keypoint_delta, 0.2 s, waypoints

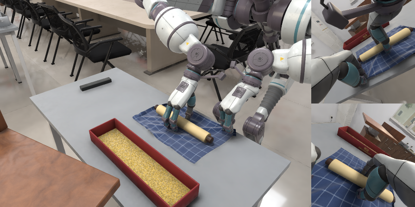R 85 561 729, 0 100 1, -76 0 -65, 55, tips 22 20 153, 30 96 155, 6 95 154. L 253 555 691, 0 100 0, 71 0 70, 0, tips 19 -49 154, 29 -63 155, 5 -60 154. Base. Camera 1363, -1 55 84, 100 2 0

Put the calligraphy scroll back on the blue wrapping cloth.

R501497501496500496503500502t500500500i500500500m500499500 L500500499501500500500500500t506468487i499521490m501508496 B500500500
